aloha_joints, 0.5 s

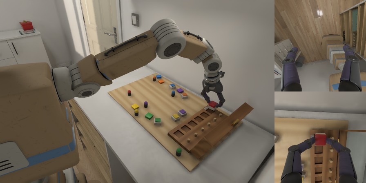R joints 31 123 -93 66 -34 31 -133, -39 -843 74, -6 -30 -95, -97 -21 12, 26, tips 0 -21 146, 0 22 146. L joints 143 9 -147 68 -73 62 -139, 453 279 249, 0 0 -100, 0 -100 0, 126, tips 0 75 146, 0 -74 147. Torso joints 466. Base. Camera -452 -269 577, 75 -32 -58, -40 -92 -1
[2.497, 0.165, -2.559, 1.192, -1.281, 1.082, -2.420, 1.00, 0.000, 0.075, 0.146, 0.000, -0.074, 0.147, 0.548, 2.144, -1.622, 1.151, -0.586, 0.540, -2.324, 0.21, 0.000, -0.021, 0.146, 0.000, 0.022, 0.146, 0.466, 0.000, 0.000, 0.000]

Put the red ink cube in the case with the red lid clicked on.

[2.497, 0.165, -2.559, 1.193, -1.281, 1.081, -2.420, 1.00, 0.000, 0.075, 0.146, 0.000, -0.074, 0.147, 0.574, 2.124, -1.652, 1.177, -0.565, 0.508, -2.320, 0.09, 0.000, -0.008, 0.141, 0.000, 0.004, 0.140, 0.466, 0.000, 0.000, 0.000]
